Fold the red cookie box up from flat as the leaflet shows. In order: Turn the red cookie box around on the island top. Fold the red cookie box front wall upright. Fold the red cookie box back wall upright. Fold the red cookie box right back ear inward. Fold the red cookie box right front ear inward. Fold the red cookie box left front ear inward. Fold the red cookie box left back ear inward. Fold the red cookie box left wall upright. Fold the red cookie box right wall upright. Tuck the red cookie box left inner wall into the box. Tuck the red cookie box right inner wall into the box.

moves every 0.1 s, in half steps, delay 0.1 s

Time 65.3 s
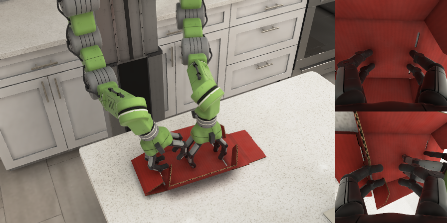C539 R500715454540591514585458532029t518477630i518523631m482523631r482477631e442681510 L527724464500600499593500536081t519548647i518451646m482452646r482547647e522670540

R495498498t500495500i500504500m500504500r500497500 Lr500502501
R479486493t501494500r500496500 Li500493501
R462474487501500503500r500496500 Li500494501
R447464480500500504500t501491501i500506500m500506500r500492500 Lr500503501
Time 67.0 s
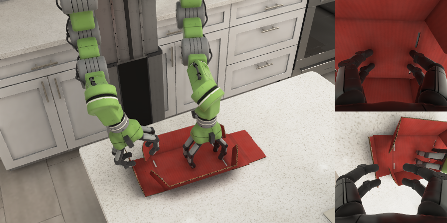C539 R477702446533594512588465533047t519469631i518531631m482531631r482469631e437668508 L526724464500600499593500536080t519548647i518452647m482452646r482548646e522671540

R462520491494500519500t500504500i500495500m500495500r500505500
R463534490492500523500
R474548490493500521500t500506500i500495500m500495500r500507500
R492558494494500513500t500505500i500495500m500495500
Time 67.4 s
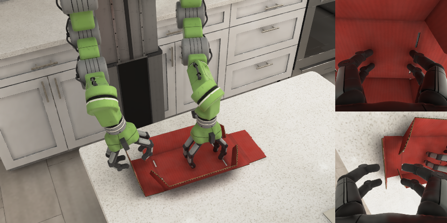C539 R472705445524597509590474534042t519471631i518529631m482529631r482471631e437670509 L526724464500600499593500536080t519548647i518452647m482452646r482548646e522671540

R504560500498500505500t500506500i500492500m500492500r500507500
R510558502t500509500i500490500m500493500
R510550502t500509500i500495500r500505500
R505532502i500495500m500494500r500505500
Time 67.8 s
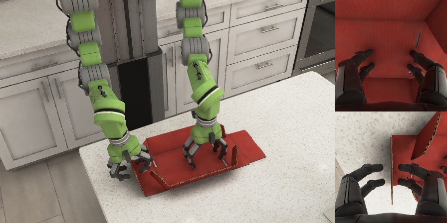C539 R470717444516598506592483535029t519477631i518522631m482522631r482478631e437678510 L526724464500600499593500536080t519548647i518452647m482452646r482548646e522671540

Rt499500500r500505500 Li500493500
Rt499500500
Rt500499499i500496498m500497498r500503499
Rt500506496i500489494m500490494r500510495
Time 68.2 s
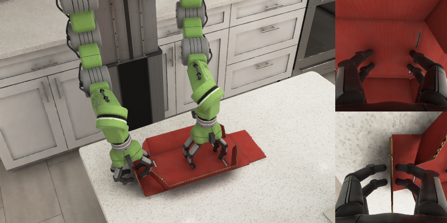C539 R471723444516598506592483535016t518483631i518516631m482515631r482484631e437680511 L526724464500600499593500536080t519548647i518452646m482452646r482548646e522671540

Rt500504500i500495500m500495500r500504500 Lm500501500
Rt500504501i500497501r500503501
Rt500502502i500498503m500498503r500502503 Li500494501
Rt500503501i500496501m500496501r500504501
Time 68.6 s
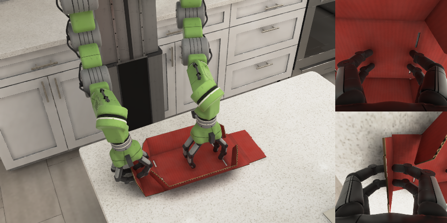C539 R471723444516598506592483535005t518488630i518509629m482509630r482490629e437680511 L526724464500600499593500536080t519548647i518452646m482452646r482548646e522671540

Rt500504500m500495500r500505500
Rt500505500i500501500m500499500r500500499
Rt500501499i500498498m500498498r500503498 Lm500501501
Rt500506496i500489493m500489493r500512493
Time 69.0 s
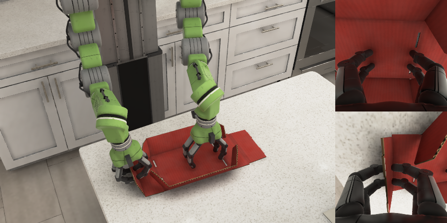C539 R471723444516598506592483535001t518491631i518507631m482507631r482491631e437680511 L526724464500600499593500536080t519548647i518452646m482452646r482548646e522671540

Rt500511491i500480486m500480486r500519487
Rt500514490i500477484m500477483r500522484
R499500497
R499494497t500512491 Li500494501
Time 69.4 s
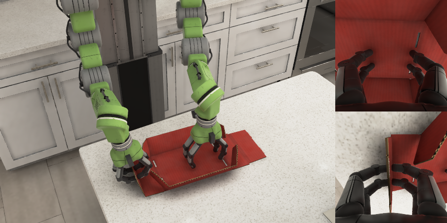C539 R472723445517598506592482535000t518493630i518507630m482507630r482493630e437680511 L526724464500600499593500536080t519548647i518452646m482452647r482548646e522671540

R501486498
R506478501i500478483
R511472501
R518466504 Lm500501500
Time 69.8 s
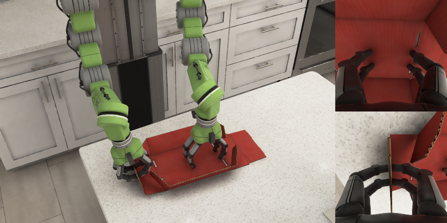C539 R472720445516598506592483535000t518493630i518507630m482507631r482493630e438679511 L526724464500600499593500536080t519548647i518452647m482452647r482548646e522671540

R523464506 Lm500501500
R533464510
R540468514
R548476515499500502500 Lr500502502
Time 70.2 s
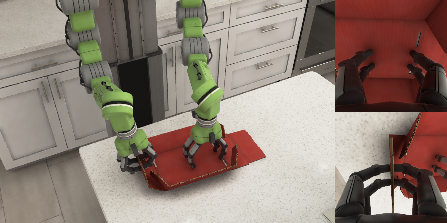C539 R475714446516599506592483535000t518493630i518507630m482507631r482493630e439674511 L526724464500600499593501536080t519548647i518452647m482452647r482549646e522671540

R553482518498500505500
R559492520497500512500
R561502521495498515500
R561512521495498515500 Lm500499500r500502501
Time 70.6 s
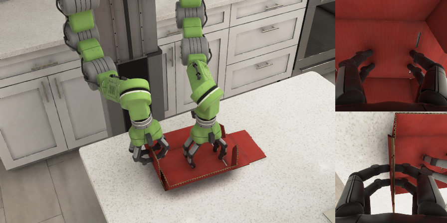C539 R486708450511599503593489535000t518493629i518507630m482507631r482493630e443671510 L526724464500600499593500536079t519548647i518453647m482453647r482549647e522671540

R550518516497500512500
R499508497502500495500 Li500493500
R446496478510500474500 Lr500502500
R422504469514500465500 Li500493500
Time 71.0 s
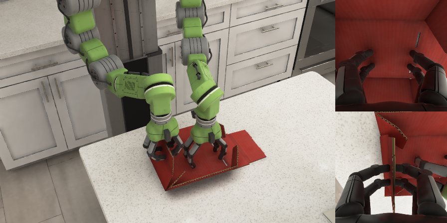C539 R493709453504600501594496535000t518493629i518507630m482507631r482492630e447670510 L526724464500600499593500536080t519548647i518452647m482452647r482548647e521671540

R426516470514498465500t500509494i500483488m500482487r500517489 Lm500501500
R448520479514498469500t500503498i500493497m500493496r500506497
R471512487512500475500t500499500i500500501m500501500r500501500
R487494494507500485500i500501500r500499500
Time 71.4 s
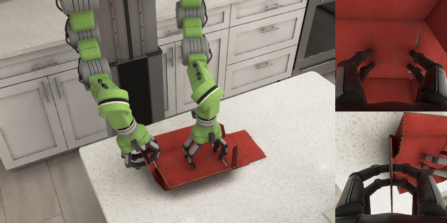C539 R479710447529595511589469534000t518493630i518507630m482506631r482492630e438672510 L526724464500600499593500536080t519548647i518452646m482452647r482548646e522671540

R494478495502500496500t500498500i500502500m500502500r500498500
R504454500496500509500t500498499i500502498m500502499r500498499
R514434504493500519500t500494499i500507499m500507499r500495499
R523428502492500523500t500489500i500512499m500512499r500489499 Li500494501
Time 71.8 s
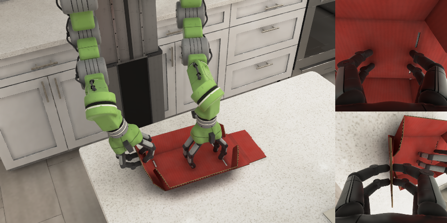C539 R478705447533594512588465533003t518490630i518509631m482509631r482490631e437669510 L526724464500600499593500536080t519548647i518452646m482452646r482548646e522671540

R528434497493500521500t500485502i500516500m500516500r500485500
R520460496t500484501i500517500m500517500r500483500
R508486497500500504500r500488501
Lm500501500
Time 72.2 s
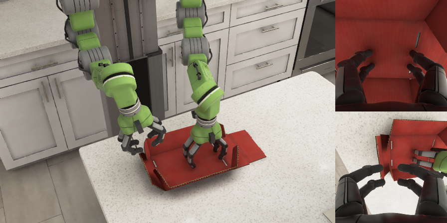C539 R482692447520598507591479534033t518475631i518524630m482524630r482476630e441659508 L526724464500600499593500536081t519548647i518452646m482452647r482548646e522671540

Rm500503500e499492506 Lr500502502
hold
Rr500499500 Li500494501
R501508498501500498500t501501500i500498500m500497500r500502500
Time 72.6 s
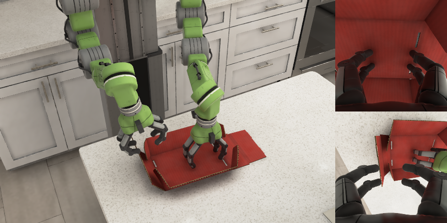C539 R482692447520598507592479534046t518469630i518531630m482531630r482470631e441658508 L526724464500600499593500536080t519548647i518452646m482452646r482548646e522671540

R495540498504498486500t500500501m500498500r500503499
R489574495509498476500t500505499i500491498m500491498r500510497
R487592494511500470500t500506500i500496500m500496500r500504500
R489594495513500466500i500496501m500495501r500504501
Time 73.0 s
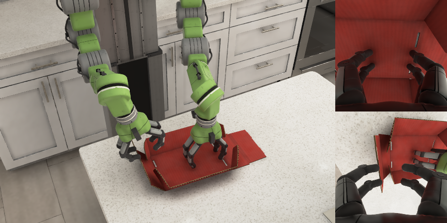C539 R481700446529595511589469534042t518470631i518528630m482528630r482473630e439664508 L527724464500600499593500536081t519548647i518451646m482452646r482548647e521671540

R504580500511500466500t500503500i500498501m500498501
R521556507510502469500t500502500
R538518513506502483500t500502499i500494498m500493498r500507498 Lr500502501
R549490518502500496500t500506497i500487494m500487494r500513494
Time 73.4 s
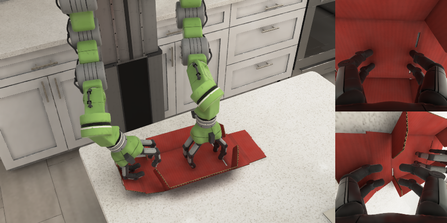C539 R481715447548586518580448531032t518476630i518524630m482523631r482477630e435675509 L526724464500600499593500536080t519548647i518452647m482452647r482548647e522671540

R554482520497500507500t500500501i500500501m500501500r500499500 Lr500502500
R556490521494500513500t500499501i500504502
R557504519494500517500
R553512518494500519500 Li500495501
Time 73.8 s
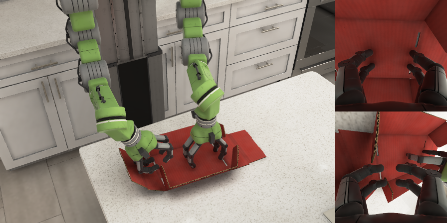C539 R493714451548586518580449531025t518478630i518519630m482519629r482481629e438674511 L526724464500600499593500536080t519548647i518452646m482452647r482548646e522671540

R534510511494500513500
R508502502t500499500i500502500m500502500r500498500
R470490489498500504500t500497500i500504500m500503500r500496500 Lm500499500
R440476477497500507500t500498500i500502500m500502500r500498500
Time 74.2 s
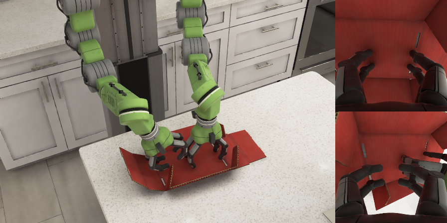C539 R500716454539591515585458533030t518477630i518523630m482523630r482477630e441674512 L526724464500600499593501536080t519548647i518452646m482452646r482548646e522671540

R431464473497500512500t500493501i500507500m500507500r500494500
R434456472495500515500r500494500 Lr500502502
R455444479494500517500t500495500r500495500
R475432488494500519500 L501522507t500503500i500492501m500497500r500505502
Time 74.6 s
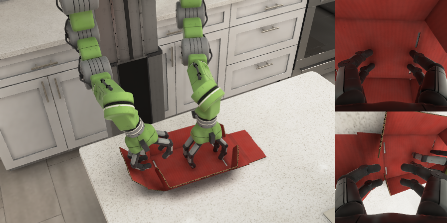C539 R486708449533594511588465534042t518471631i518529631m482529630r482471630e439670510 L526724464500600499593501536080t519548647i518452647m482452646r482548646e522671540

R491426496494500517500 L501492507t500504500i500490501m500496500r500507501
R502428501495498515500 L501458507i500489501r500508501
R534444513494498519500 L502418501i500497500r500504500
R564466529492500523500t500497503i500504504m500504504r500496504 L506404505t500495500i500500499m500503500r500501499
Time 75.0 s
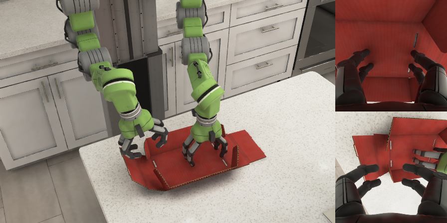C539 R482696447522597508591476535046t518469631i518531631m482531630r482469630e440659509 L526722464500600501593500536090t519551647i518445648m482449647r482553648e522669540

R577492539492500523500t500494508i500509511m500509511r500491511 L531420514t500489496i500507499m500509498r500493499
R575514539493500521500t500488515i500511514m500511514r500490514 L557444519t500488493i500509499m500512494r500491499
R561538530495500515500t500487513i500509511m500509511r500491511 L573472522500500504500t500493495i500511500m500513490r500489498
R545556521496500509500i500508506m500508506r500492506 L580490523498500508500t500496495i500512495m500513486r500488492
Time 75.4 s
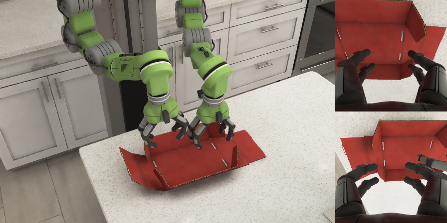C539 R497691453504600502593496536061t518462639i518540640m482540640r482460640e449655509 L533704466500600500593500536078t519542643i518448647m482456645r482550647e524661540

R524568511t500495502m500505503 L579500525498502510500t500493492i500512491m500511489r500488487
R506574505 L577502524496502509500t500489490i500512486m500510494r500488486
R498576504 L574510525497502507500i500511488m500508498r500489491
R497574503 L572522524497502507500i500510492m500505499r500489495
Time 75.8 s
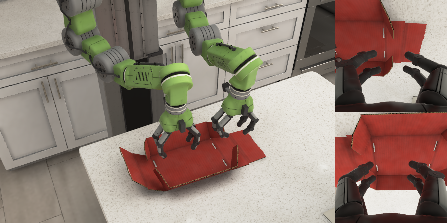C539 R503703455499600500593501536078t518453647i518547646m482547646r482453646e452663510 L548703470493600499593507535057t519535636i518462641m482470631r482536637e530660543

R497568503i500501500 L568542520496502509500i500510497m500504500r500492499
R497558501 L561560517496500509500t500498500i500506499m500502500
R499546502e497514503 L549564513497500507500t500495500i500504500r500498500e525538498
R499534502e497502503 L537560510497502507500t500497499i500507498m500505498r500494498e521536498
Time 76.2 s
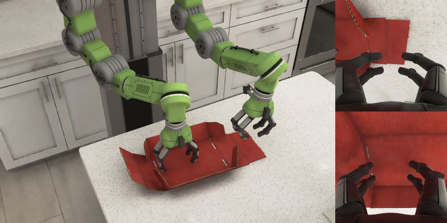C539 R503720456500600500593500536079t518452646i518548646m482548647r482453646e451671511 L565712475485599496593516534037t519528631i518475631m482477631r482524631e537665544

R497528503 L525546507498502505500t500498500i500501500m500500501r500500499
R495528502 L517534506497500503500t500500499i500502499m500502499r500498499
R495530502r500500501 L508518502t500499500i500498501m500498501r500503501
Ri500500501m500501500 L501508498r500502501
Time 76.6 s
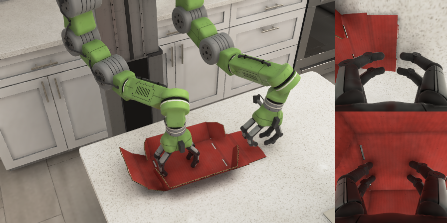C539 R504724456501600499593499536079t518452646i518548646m482547646r482452646e451671512 L571722477480598494592521532030t519524630i518479630m482479630r482521630e541670544

L500502496
hold
Ri500501502m500502501r500499502
Rt500500501
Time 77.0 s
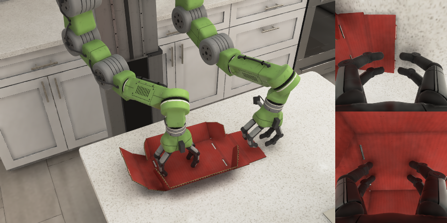C539 R504724456501600499593499536079t518452646i518548646m482547646r482452646e451671511 L572723477480598493592521532030t519524630i518477631m482478631r482523631e541671544

L499500497
L497500497
hold
Ri500501502 L499500497
hold
Rm500503501
Rt501499500m500503500 L500510496
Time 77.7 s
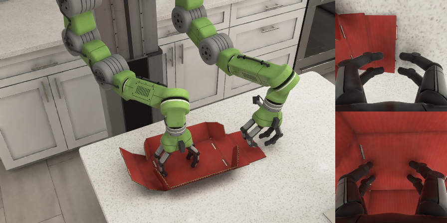C539 R504724456501600499593499536079t518452647i518548646m482547647r482452646e451671511 L571723477480598493592521532030t519524630i518477631m482478631r482523631e541671544

L496524494
L494528495504504502500
Rm500501500 L495520496508510502500
Ri500502502m500499500 L495510496510512502500
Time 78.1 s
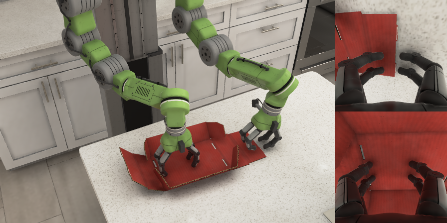C539 R504724456501600499593499536080t519452647i518547647m482549647r482452646e451671511 L571726477480598494592521532030t519524630i518477631m482478631r482523631e541672544

Rm500498500r500498502 L493504497505512502500
Rt499500500i500502502 L491502496502512501500
Rt499500499i500503501 L491502496502512501500
L491502496496508498500
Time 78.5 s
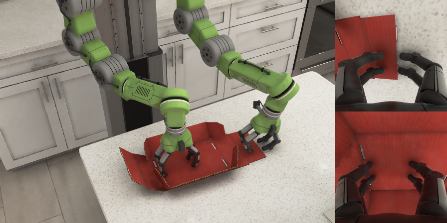C539 R504724456501600499593499536080t519452647i518547647m482549647r482452647e451671511 L569727477479598500595521524030t519524630i518477631m482478631r482524630e541671541

Re498526504 L493502497486502498500r500497500e493506510
L495500498477500496500
Ri500504501r500499501 L495498498471498496500r500494499
Rt500500501 L495496496471498496500
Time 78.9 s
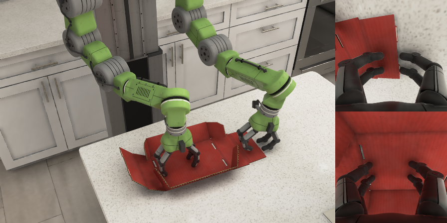C539 R504724456501600499593500536079t518452646i518547647m482548647r482452647e451673511 L569727477480598492596521519030t519524630i518477631m482478631r482527632e539673545

Ri500505501 L496496494474498495500r500492498
L496498494476494495500r500491497
L495498491482484496500r500490497
L494498489486476496500
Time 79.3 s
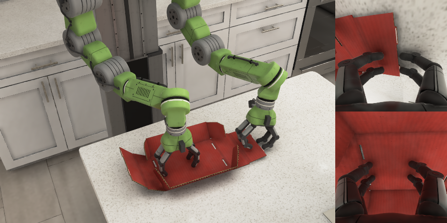C539 R504724456501600499593500536079t518452647i518547647m482548647r482452647e451673511 L569726477485595472596521518030t519523630i518477631m482478631r482527632e534678555

Ri500505501 L494500489488474497500r500490496
Ri500506501 L494500489490472498500i500499500
Rr500499501 L495500487493470497500r500490496
L495500487493468497500
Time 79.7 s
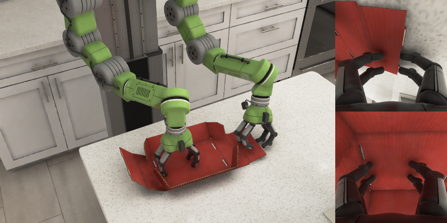C539 R504724456501600499593500536079t518452647i518547647m482548647r482452647e451673511 L569726476492593463592521532030t519524630i518478630m482478631r482525631e529681561

L493500486493468497500t499499501
L493496486501472503500
L492490488517480512500t499499500
Ri500506501 L490482489521492516500
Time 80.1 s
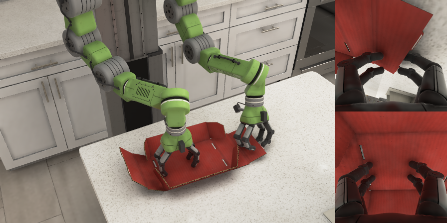C539 R504724456501600499593499536080t518452647i518547647m482548647r482452647e451673511 L568725474503591459583521552031t518524631i518477630m482477631r482523630e527681563

Ri500507501 L486478492512506517500
L483476494505512518500
L481474494503514517500t501497498r500495500
L479480497505518518500i500501500m500501500r500500502
